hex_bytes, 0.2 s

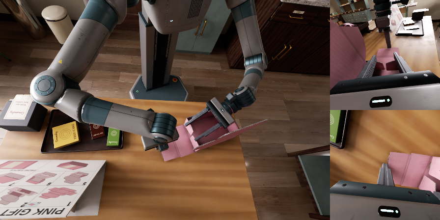R 38 668 143, 0 100 0, 94 0 34, 0. L 182 603 197, -78 42 -47, -50 5 87, 65. Base. Camera 1482, 10 90 44, 99 -11 0

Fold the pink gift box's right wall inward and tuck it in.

7F981C7F8800800800FFF8008008008008008007CB800800800
